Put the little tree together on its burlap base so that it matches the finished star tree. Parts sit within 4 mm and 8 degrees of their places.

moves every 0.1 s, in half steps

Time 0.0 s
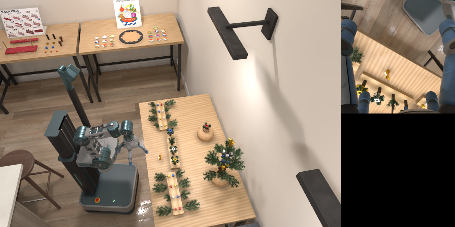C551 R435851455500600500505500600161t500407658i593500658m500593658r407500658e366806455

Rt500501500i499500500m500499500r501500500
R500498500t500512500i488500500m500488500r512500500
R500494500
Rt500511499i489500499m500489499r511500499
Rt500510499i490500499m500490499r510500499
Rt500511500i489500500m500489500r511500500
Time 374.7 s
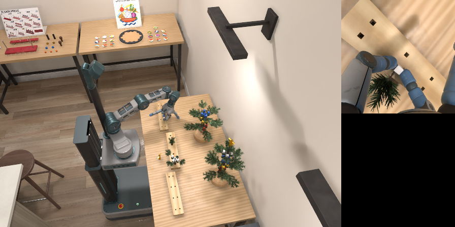C551 R484905569467594495484500599013t500485657i624500638m500516657r376500638e444837552

Rt500505500m500496500
Rt500502499m500497499
Rt500506496i497500502m500490494r503500503
Rt500511493i494500506m500483490r506500505
Rt500512493i493500506m500481489r507500506
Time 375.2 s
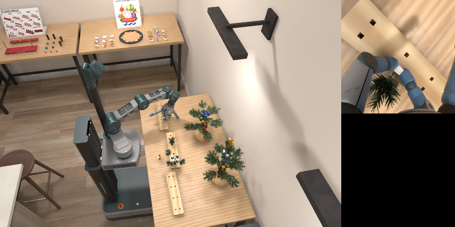C551 R484905569467594495484500599009t500487657i621500641m500515657r380500641e444837552

Ri493500505r507500505
Ri493500505r507500505
R500490498i493500505r507500505
R498476498i493500505r507500505
R498464496498506500500i493500505r507500505
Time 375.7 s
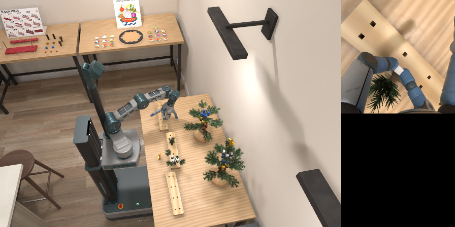C551 R484902568467594495485500599009t500487657i610500649m500515657r390500649e443835552

R497458490496514498500i493500505r507500504
R494454476490528499500i493500504r507500504
R487454461482546498500i494500503r508500504
R486460453476562496500
R488466449471568494500i496500502r506500503
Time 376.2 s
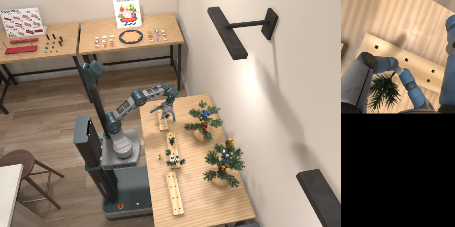C551 R482891561468595495517511598009t500487657i602500654m500515657r399500654e441823549

R490470447471568494500i495500502
R487470445471568494500
R489470443473570494500e488462477
R491474445473570494500e484468471
R491478445473570492500e486466473
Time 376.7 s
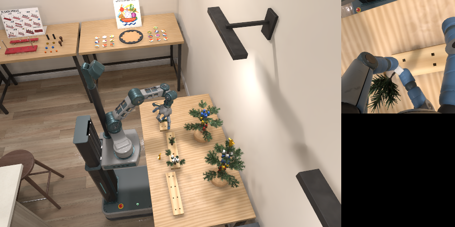C551 R479883545470595492576529558009t500487657i597500656m500515657r402500655e438813542

R492478447473568492500e486472477
R492480449473568492500e486470477
R494480450473568492500e488474481
R498480452475570490500e495476482
R500482454475570490500e495476482
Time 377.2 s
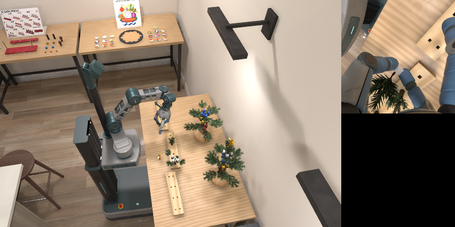C551 R477877532471595489596528493009t500487657i597500656m500515657r402500655e435806537

R500482454475568490500e495478484
R500482452477568490500e499480484
R502484452477568490500e499480484
R504486452477568490500e505480486
R503490462481554492500e503488490
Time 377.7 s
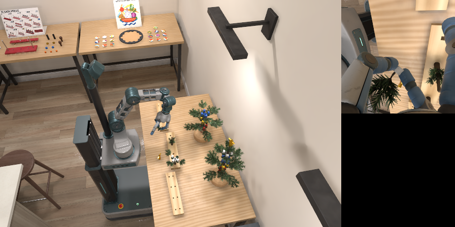C551 R478873519472595486574512434009t500487657i597500656m500515657r402500655e434800532

R502494482490526495500
R500500496496506498500
hold
R500500500
R503496490496514498500
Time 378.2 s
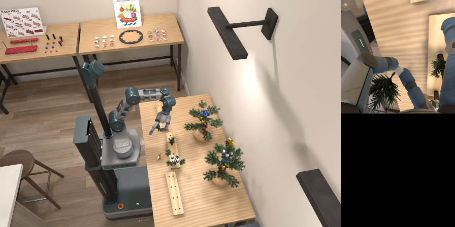C551 R478873518473595485569508428009t500487657i597500656m500515657r402500655e434800532

R506492471487542493500e505492492
R510490457481562488500e503490486
R512490451477568486500e509488487
R516490452477570486500e515490489
R520490454479570486500e521492488
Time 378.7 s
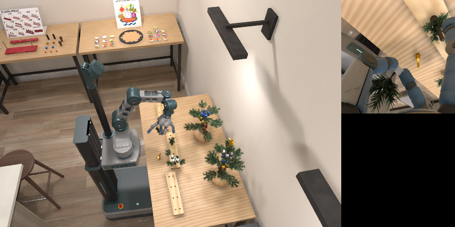C551 R481870507474595483517487402009t500487657i597500656m500515657r402500655e437797529

R518490454479568486500e521494490
R516490456479568486500e521496490
R517492458479568486500e519496490
R520494456479568484500e519496488
R522496456479568484500e523498484
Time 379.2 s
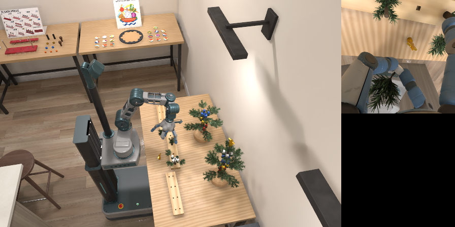C551 R486868495476595481454471416009t500487657i597500656m500515657r402500655e443796526

R525496458479568484500e525500488
R527496458481568484500e527502486
R525496460481570484500e525502486
R527498460480570482500e529506486
R531500457480568482500e531506483
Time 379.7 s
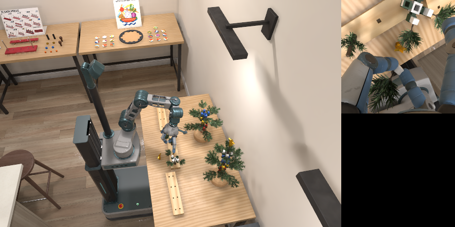C551 R494868484477595479410471467009t500487657i597500656m500515657r402500655e450797522

R533502457480568482500e533510483
R533506457480568482500e535512483
R533510459480568482500m500481489e533514483
R533512461482568481500e533520483
R535520463482566479500e531520483
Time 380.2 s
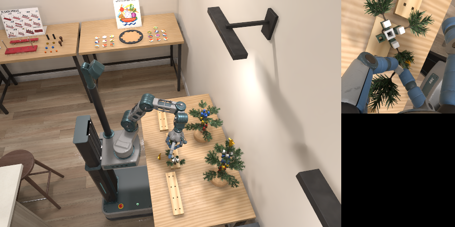C551 R502870473478595476406487532009t500487657i597500656m500514657r402500655e460800517

R535532467482562481500
R530542475487550485500
R521544484491532489500
R509534493496514494500
hold
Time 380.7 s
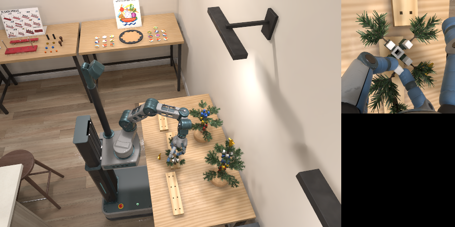C551 R508880468479595475421499561009t500487657i597500656m500514657r402500655e466809514

R502502500500500498500
R500500500
hold
R500500500
R504502498500502500500
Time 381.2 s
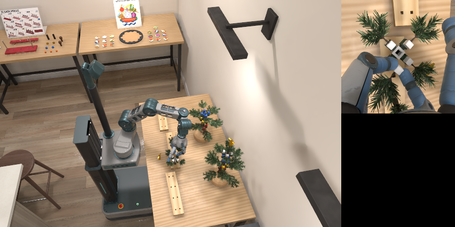C551 R508880468480595475421500561009t500487657i597500656m500514657r402500655e465809514

R509506493500504500500
R511508493
R506504496500502500500
hold
hold
hold
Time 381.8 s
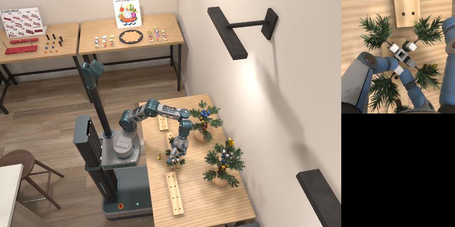C551 R510881467479595475422500563009t500487657i597500656m500514657r402500655e468810513

hold
R500502502
hold
R500504502
R500506500
R500506500
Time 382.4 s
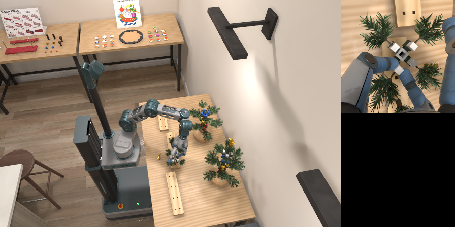C551 R510882467479595475422500563009t500487657i597500656m500514657r402500655e467811514

R500506498
R500508498
R500508498
R500508500
R498510498
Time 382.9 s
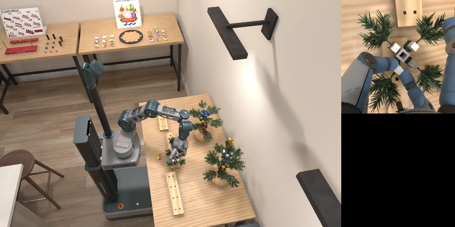C551 R510884467479595475422500563009t500487657i597500656m500514657r402500655e467812513

R498510498
R500510500
R500510500
R500508498
hold
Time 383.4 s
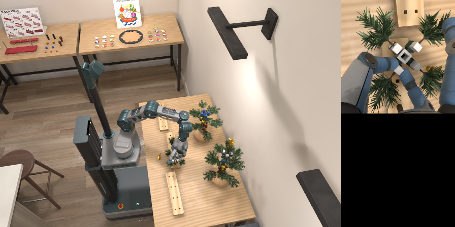C551 R509886467479595475422500563009t500487657i597500656m500514657r402500655e467814513

R500500500
Rt500510495m500480488
hold
hold
hold
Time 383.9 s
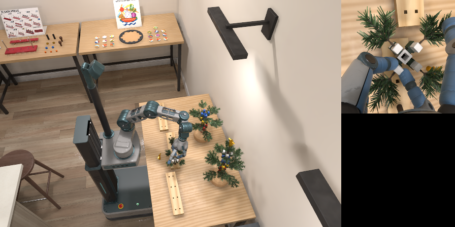C551 R509886467479595475422500563009t500487657i597500656m500514656r402500655e466814513

Rt500505498m500490495
Rt500501500m500501500
Rt500498500m500502500
Rt500496499m500504500
Rt500495499m500504499
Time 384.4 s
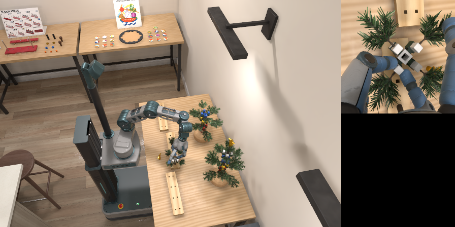C551 R509886467479595475422500563014t500484657i597500656m500517657r402500655e466814513

Rt500496500i502500499m500503500r498500499
Rt500497500i512500493r488500493
Rt500498501i515500492m500501501r482500489
R500498500i519500488m500501501r484500490
R500496500i515500490m500501501r489500492
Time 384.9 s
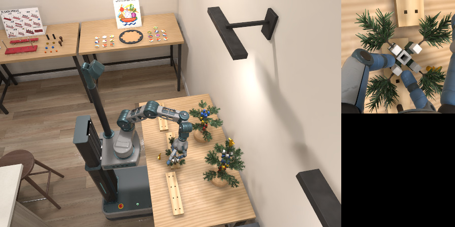C551 R509886467479595475422500563022t500479657i611500648m500520657r388500647e466814513

R502492500t500499500i511500492r492500495
R500486500i507500494r494500496
R500482500i505500496r495500496
R500478498r496500496
R496472500500500496500
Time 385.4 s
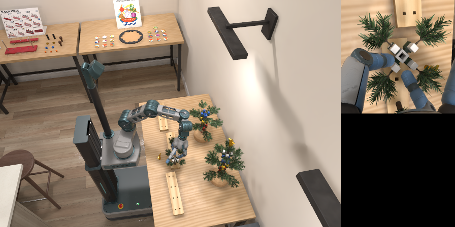C551 R509882467479595475422500563024t500479657i623500639m500521658r378500640e467811513

R488464503499500486500
R478456506496500478500e427496510
R476450504496502474500
R480452502496500476500
R482452503496500476500
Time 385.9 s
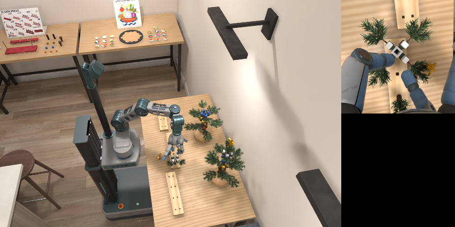C551 R506872468495596473424514563024t500479657i624500638m500521658r377500639e450809515

R486462503496500480500
R492480503
hold
hold
hold
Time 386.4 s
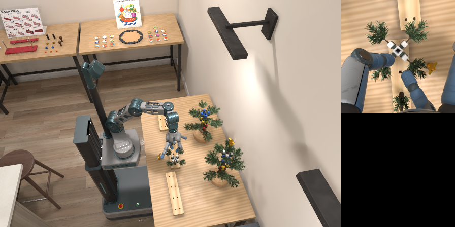C551 R504866468505596471426523563024t500479657i624500638m500521658r376500639e441808514

Rt500497501i499500501m500504501r501500500
Rt500479506i492500507m500521506r508500507
Rt500454506i481500514m500547506r519500513
Rt500442501i474500517m500562500r526500517
Rt500449494i476500513m500554494r523500513
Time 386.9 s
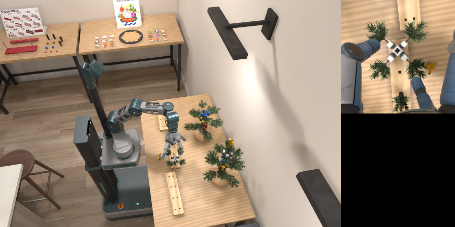C551 R504866468505596471426523563104t500437664i609500650m500560665r392500650e441808514

Rm500534493
hold
hold
hold
R500500498
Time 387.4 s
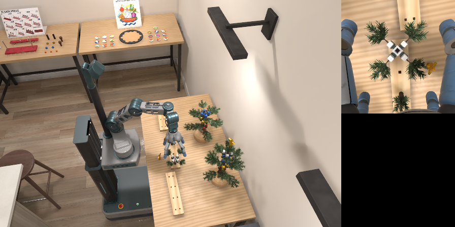C551 R504866468505596471426523563161t500407657i593500657m500593658r406500657e441808514

R501498492498492502500
R504496482499478506500
R506494471499464510500e501480492
R507492463499450514500e499470490
R506492457499436516500e499468486
